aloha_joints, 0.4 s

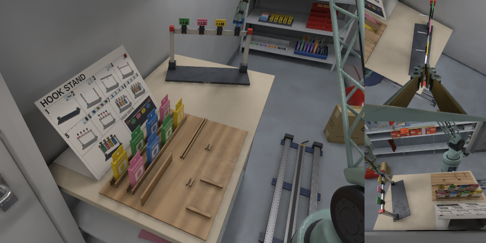R joints 60 40 60 13 78 -82, 558 -774 1149, 21 7 -98, 33 -94 0, 3. Torso joints 10. Base. Camera 293 427 1529, 31 -70 -64, -91 -42 1
[1.049, 0.691, 1.041, 0.220, 1.369, -1.429, 0.01, 0.010, 0.000, 0.000, 0.000]

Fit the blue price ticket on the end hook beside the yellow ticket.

[1.048, 0.695, 1.041, 0.219, 1.367, -1.451, 0.00, 0.009, 0.000, 0.000, 0.000]
